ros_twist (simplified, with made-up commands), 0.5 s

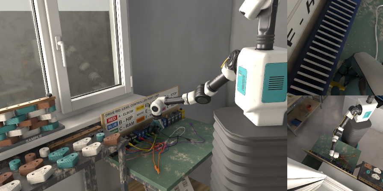R 445 -523 31, 51 20 -84, -65 -55 -53, 0, tips 15 35 106, 19 55 109, 7 45 63, -10 43 56, -22 42 51. Base. Camera 469 944 783, 1 -95 -30, -100 0 -4

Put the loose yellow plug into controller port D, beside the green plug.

twist: {linear: {x: -0.012, y: 0.008, z: -0.005}, angular: {x: -0.05, y: -0.07, z: 0.15}}
gripper: {position: 0.000}
thumb: {thumb_x: 0.000, thumb_y: 0.000, thumb_z: 0.000}
index: {index_x: 0.000, index_y: 0.000, index_z: 0.000}
middle: {middle_x: 0.000, middle_y: 0.000, middle_z: 0.000}
ring: {ring_x: 0.000, ring_y: 0.000, ring_z: 0.000}
little: {little_x: 0.000, little_y: 0.000, little_z: 0.000}
cmd_vel: {linear: {x: 0.000, y: 0.000}, angular: {z: 0.000}}
